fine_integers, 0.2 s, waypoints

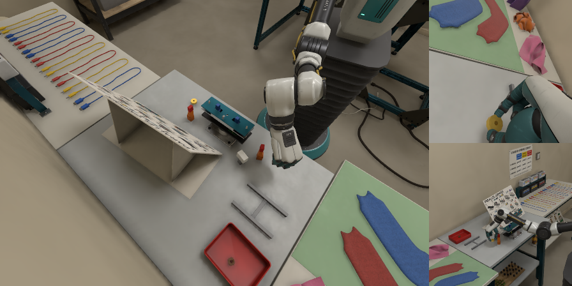R 717 -116 76, 0 1 -100, 71 70 0, 11, tips 15 25 124, 16 58 126, 6 44 67, -10 40 58, -21 40 53. Base. Camera 1043 -207 630, -46 -20 -87, -43 90 2
71722,-11647,7648,-12060,-28967,-110,1148,1468,2459,12446,1576,5786,12554,616,4427,6667,-951,3992,5842,-2116,3999,5319,0,0,0

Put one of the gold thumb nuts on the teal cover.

70407,-15404,11923,-11975,-28756,-139,0,1648,4312,11978,1875,4013,11867,612,4418,6545,-954,4101,5740,-2080,4007,5256,-13,-2,0
